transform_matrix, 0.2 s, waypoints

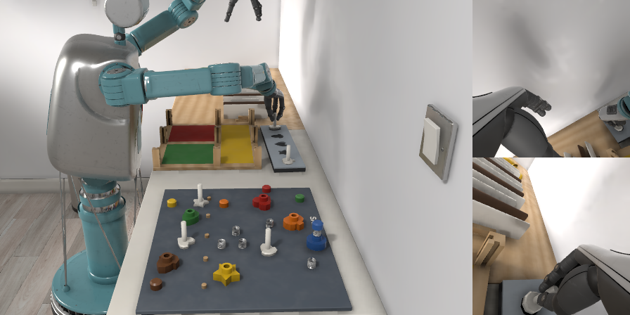R 658 -18 65, 7 4 -100, 80 59 8, 1, tips 15 36 124, 22 50 125, 4 53 125. L 562 81 413, 0 0 -100, -100 0 0, 96, tips 15 12 123, 21 -106 124, 4 -106 125. Base. Camera 103 -1614 652, 23 88 -41, 97 -25 0
right matrix: -0.596 0.800 0.065 0.658 0.803 0.595 0.040 -0.018 -0.007 0.076 -0.997 0.065; gripper: 0.001; thumb: 0.015 0.036 0.124; index: 0.022 0.050 0.125; middle: 0.004 0.053 0.125
left matrix: 0.000 -1.000 0.000 0.562 -1.000 0.000 0.000 0.081 0.000 0.000 -1.000 0.413; gripper: 0.096; thumb: 0.015 0.012 0.123; index: 0.021 -0.106 0.124; middle: 0.004 -0.106 0.125
base: 0.000 0.000 0.000

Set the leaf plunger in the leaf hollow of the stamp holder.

right matrix: -0.592 0.803 0.066 0.659 0.806 0.591 0.035 -0.019 -0.011 0.074 -0.997 0.061; gripper: 0.000; thumb: 0.016 0.046 0.121; index: 0.020 0.044 0.122; middle: 0.004 0.047 0.122
base: 0.000 0.000 -0.001
